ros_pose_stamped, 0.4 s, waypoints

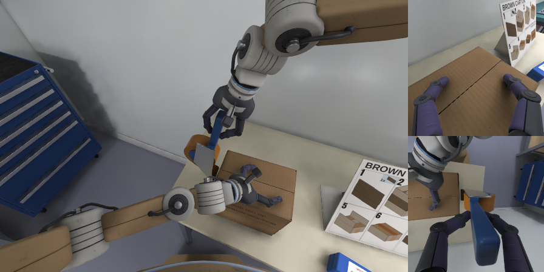R 415 -36 367, 7 27 -96, 36 89 27, 15, tips 0 -16 145, 0 16 147. L 349 -192 200, 40 -76 -51, -89 -46 0, 105, tips 0 61 147, 0 -61 147. Base. Head 0 50. Camera 92 0 737, 64 0 -77, 0 -100 0
right_pose: {position: {x: 0.4150, y: -0.0356, z: 0.3670}, orientation: {x: 0.186, y: 0.972, z: 0.140, w: 0.009}}
right_gripper: {position: 0.0154}
right_thumb: {thumb_x: 0.0000, thumb_y: -0.0157, thumb_z: 0.1454}
right_index: {index_x: 0.0000, index_y: 0.0163, index_z: 0.1473}
left_pose: {position: {x: 0.3489, y: -0.1922, z: 0.2004}, orientation: {x: 0.744, y: -0.450, z: 0.422, w: 0.256}}
left_gripper: {position: 0.1054}
left_thumb: {thumb_x: 0.0000, thumb_y: 0.0611, thumb_z: 0.1467}
left_index: {index_x: 0.0000, index_y: -0.0609, index_z: 0.1466}
base: {forward: 0.0000, left: 0.0000, turn_left: 0.000}
head: {pan: -0.001, tilt: 0.871}

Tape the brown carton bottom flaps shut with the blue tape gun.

right_pose: {position: {x: 0.4090, y: -0.0536, z: 0.3690}, orientation: {x: 0.187, y: 0.976, z: 0.108, w: 0.005}}
right_gripper: {position: 0.0004}
right_thumb: {thumb_x: 0.0000, thumb_y: 0.0040, thumb_z: 0.1368}
right_index: {index_x: 0.0000, index_y: -0.0201, index_z: 0.1247}
left_pose: {position: {x: 0.3489, y: -0.1922, z: 0.1924}, orientation: {x: 0.746, y: -0.455, z: 0.415, w: 0.254}}
left_gripper: {position: 0.1060}
left_thumb: {thumb_x: 0.0000, thumb_y: 0.0614, thumb_z: 0.1459}
left_index: {index_x: 0.0000, index_y: -0.0604, index_z: 0.1469}
